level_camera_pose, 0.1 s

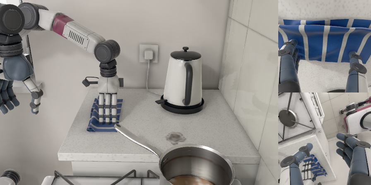R -319 334 641, 0 100 0, -96 0 29, 60, tips 0 -40 145, 23 38 147, 0 38 147, -23 38 147. L -110 485 900, 0 100 0, 2 0 100, 126, tips 0 74 146, 23 -74 147, 0 -74 147, -23 -73 147. Camera 1416, 0 41 91, 100 0 0
R420583410500600500404500529060t500500500i500500500m500500500r500500500 L472621475500600500502500600126t500500500i500500500m500500500r500500500

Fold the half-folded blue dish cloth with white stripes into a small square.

Rt500501500r500499500 L472618475500600499501501600126t500500499r500499499
